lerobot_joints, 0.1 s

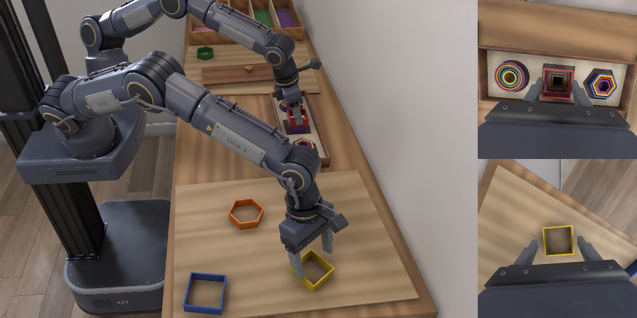R joints 24 54 -15 46 -13 55 26, 608 -576 56, 18 -24 -95, -80 -61 0, 80. L joints -34 73 -18 45 -10 57 33, 661 -73 61, 30 0 -96, 2 -100 0, 56. Torso joints 530. Base. Camera 435 -1019 750, 4 74 -67, 100 -6 -1
{"right_j1.pos": 23.7, "right_j2.pos": 53.5, "right_j3.pos": -14.9, "right_j4.pos": 45.7, "right_j5.pos": -13.1, "right_j6.pos": 54.9, "right_j7.pos": 26.1, "right_grip.pos": 73, "left_j1.pos": -34.0, "left_j2.pos": 73.3, "left_j3.pos": -18.0, "left_j4.pos": 45.2, "left_j5.pos": -10.2, "left_j6.pos": 56.7, "left_j7.pos": 32.9, "left_grip.pos": 51, "t1.pos": 529.6, "forward.pos": 0.0, "left.pos": 0.0, "turn_left.pos": 0.0}

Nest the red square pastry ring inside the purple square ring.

{"right_j1.pos": 23.7, "right_j2.pos": 53.7, "right_j3.pos": -15.1, "right_j4.pos": 46.2, "right_j5.pos": -13.2, "right_j6.pos": 54.2, "right_j7.pos": 26.2, "right_grip.pos": 73, "left_j1.pos": -34.1, "left_j2.pos": 73.8, "left_j3.pos": -18.1, "left_j4.pos": 45.0, "left_j5.pos": -10.4, "left_j6.pos": 56.7, "left_j7.pos": 32.7, "left_grip.pos": 47, "t1.pos": 529.6, "forward.pos": 0.0, "left.pos": 0.0, "turn_left.pos": 0.0}
